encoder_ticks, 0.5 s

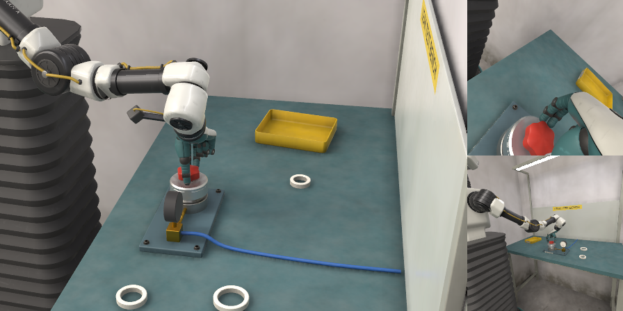R joints 49 15 51 47 -108 -97, 544 -271 950, 0 0 -100, -13 99 0, 53, tips 15 13 124, 24 81 125, 6 82 126, -10 43 56, -22 42 52. Torso joints 452. Base. Camera 925 -1488 1679, -20 86 -48, 97 23 0
2608,2215,2624,2583,816,942,53,15,13,124,24,81,125,6,82,126,-10,43,56,-22,42,52,452,0,0,2048

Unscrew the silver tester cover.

2355,2248,3033,2536,1057,1570,56,15,11,124,24,82,125,6,82,126,-10,40,65,-21,39,59,452,0,0,2048
